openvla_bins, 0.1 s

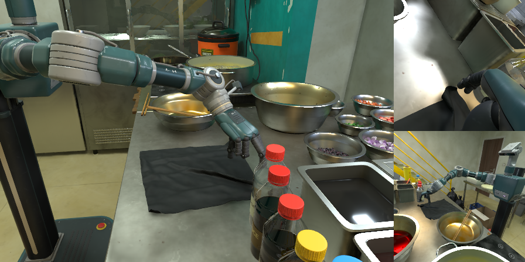R 128 75 744, 10 92 37, 69 21 -70, 88, tips 15 -3 125, 23 100 126, 6 100 125, -10 40 66, -21 39 59. Camera 1253, 0 -91 -43

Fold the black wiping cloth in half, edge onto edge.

128 130 128 129 140 135 227 128 131 129 128 127 128 128 127 128 128 128 128 128 128 128
